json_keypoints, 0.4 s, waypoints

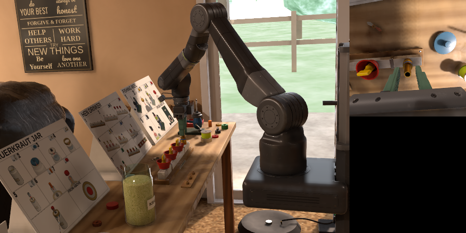R 514 -368 900, 0 0 -100, 7 -100 0, 34. Base. Camera -89 1398 1409, 33 -92 -23, -94 -32 -7
{"arm": {"points": [513.8, -367.8, 1020.1, 511.9, -340.9, 900.1, 515.9, -394.5, 900.0]}, "base": [0.0, 0.0, 0.000]}

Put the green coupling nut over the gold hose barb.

{"arm": {"points": [515.4, -366.9, 1126.1, 513.7, -340.0, 1006.2, 517.6, -393.6, 1006.1]}, "base": [-0.1, -1.7, 0.000]}
